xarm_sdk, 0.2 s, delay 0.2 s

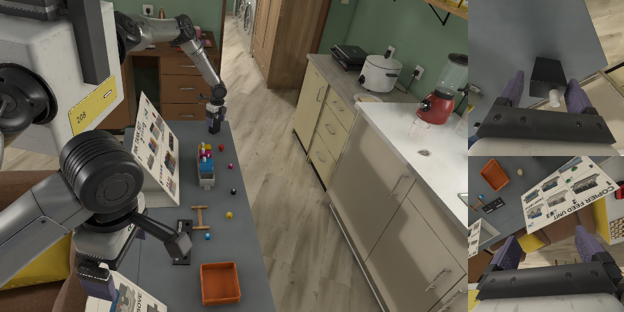R 345 -386 1361, 0 0 -100, 0 -100 0, 94. L 255 695 929, 0 -1 -100, 50 86 -1, 72. Base. Camera 522 -633 1791, -9 78 -62, 98 19 10
right.set_servo_cartesian([345.3, -385.9, 1361.3, 180.0, 0.0, 0.0])
right.set_gripper_position(850)
left.set_servo_cartesian([255.4, 695.5, 928.8, -179.7, 0.1, 149.7])
left.set_gripper_position(647)
base.move(0.0, 0.0, 0.0)

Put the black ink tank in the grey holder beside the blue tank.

right.set_servo_cartesian([345.1, -386.0, 1361.2, 180.0, 0.0, 0.0])
left.set_servo_cartesian([255.5, 696.3, 916.4, -179.7, 0.1, 149.8])
left.set_gripper_position(367)
base.move(0.0, -0.2, 0.0)
